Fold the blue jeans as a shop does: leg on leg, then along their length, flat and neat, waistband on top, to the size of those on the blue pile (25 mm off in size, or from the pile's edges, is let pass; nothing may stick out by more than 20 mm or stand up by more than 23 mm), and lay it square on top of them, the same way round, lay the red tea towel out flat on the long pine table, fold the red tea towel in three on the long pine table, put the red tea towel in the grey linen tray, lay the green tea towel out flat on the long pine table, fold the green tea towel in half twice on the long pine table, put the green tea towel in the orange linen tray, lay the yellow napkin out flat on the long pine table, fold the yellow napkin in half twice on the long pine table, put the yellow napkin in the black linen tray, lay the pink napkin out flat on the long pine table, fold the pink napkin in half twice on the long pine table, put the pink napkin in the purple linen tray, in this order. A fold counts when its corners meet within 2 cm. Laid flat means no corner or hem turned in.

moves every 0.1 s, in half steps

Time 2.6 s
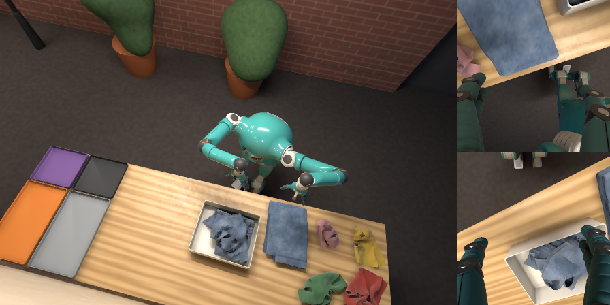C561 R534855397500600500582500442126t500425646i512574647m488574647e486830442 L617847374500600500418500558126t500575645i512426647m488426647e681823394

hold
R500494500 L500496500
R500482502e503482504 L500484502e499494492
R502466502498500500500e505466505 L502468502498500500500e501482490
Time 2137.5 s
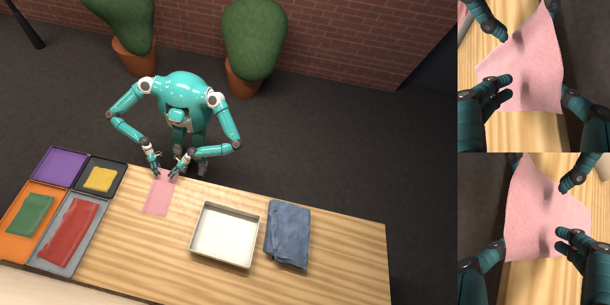C561 R401913438537569438500434425055t500463646i512535646m488535647e320860519 L427913432439569461533567567055t500536645i512465646m488465646e535859466

R498500511t500512500i500488500m500488500 L503494505498500500500t500488500i500512500m500512500
R498500511t500504499i500497500m500497500 L504498507t500497500i500502500m500502500
R500498510t500513496i500491498m500491498 L506500507t500489497i500509498m500509498
R501496504t500502500i500499500m500499500 L502498501t500498500i500501500m500501500
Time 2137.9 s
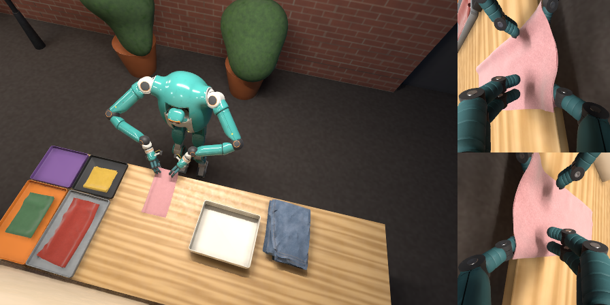C561 R401913440537569438500434425034t500474645i512526646m488526646e319861521 L427912434439569461533567566036t500526645i512474646m488474646e536859467

R500492498t500510498i500493499m500492499 L501494496t500490498i500508499m500508499
R498494490t500498502i500499501m500499501 L498492490t500501501i500501501m500501501
R497496488t500505499i500496499m500496499 L500494490t500494499i500505499m500505499
Rt500496501i500501501m500502501 L499498494t500503502i500499501m500499501
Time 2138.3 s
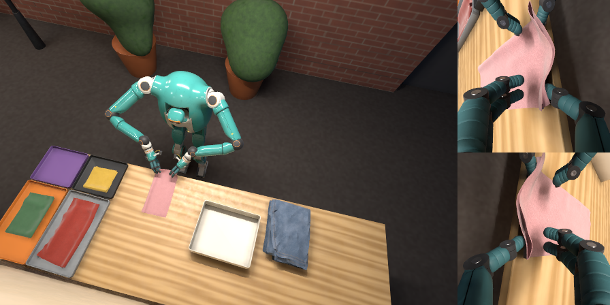C561 R400912439537569438500434425025t500479645i512521646m488521646e319859520 L427910432439569461533567566025t500521644i512479646m488479646e536858466

R500500498 Lt500503501
hold
hold
Li500499500
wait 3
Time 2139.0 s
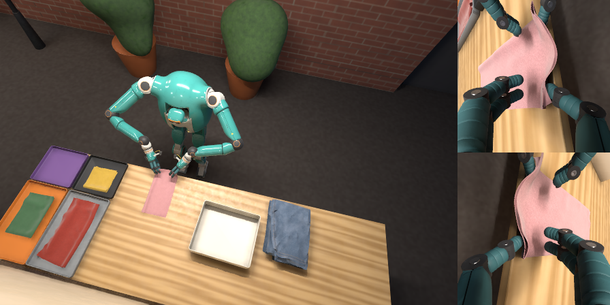C561 R400912439537569438500434425029t500476645i512522647m488522647e319859519 L427910432439569460533567566029t500524645i512478647m488478647e536858466

hold
R500502498 L500504500
R499502496 L502508500
hold
hold
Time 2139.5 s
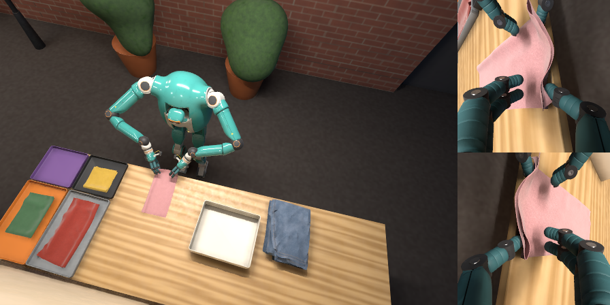C561 R400912438537569438500434425029t500476645i512522647m488522647e320859519 L427912432439569461533567566029t500524645i512478647m488478647e536858466

hold
hold
hold
R500498500
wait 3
R500500502t500504501i500495500m500494500 L500502502t500495500i500505500m500505500
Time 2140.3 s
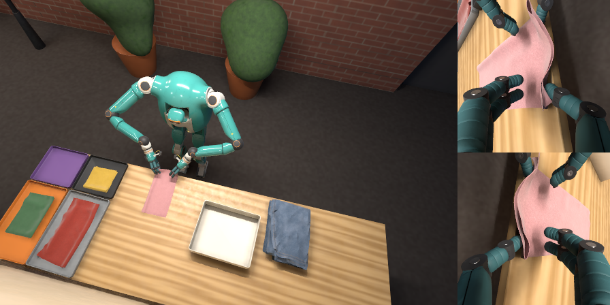C561 R400912438537569438500434425029t500476645i512522647m488522647e320859519 L427911432439569460533567566029t500524645i512478647m488478647e536858466

hold
R499502504t500505500i500495500 L501504504i500505500m500505500
R499504504t500506500i500495500m500494500 L503504503t500495500i500505500m500505500
R499504504t500506500i500495500m500494500 L501504504i500505500m500505500
